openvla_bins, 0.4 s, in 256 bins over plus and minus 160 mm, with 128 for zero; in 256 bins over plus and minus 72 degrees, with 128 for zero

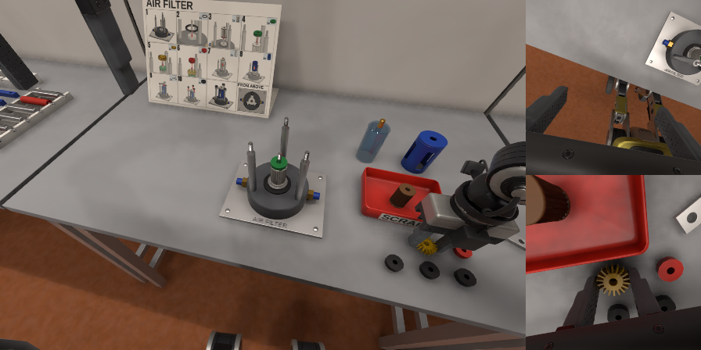R 318 131 430, 0 64 77, 97 17 -14, 38. L -204 -104 238, 0 64 77, 100 7 -6, 110. Base. Head 5 50. Camera 429, 0 -64 -77

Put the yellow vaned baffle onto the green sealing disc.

128 115 112 128 128 128 72 128 128 128 128 128 128 255 128 128 128 128 128
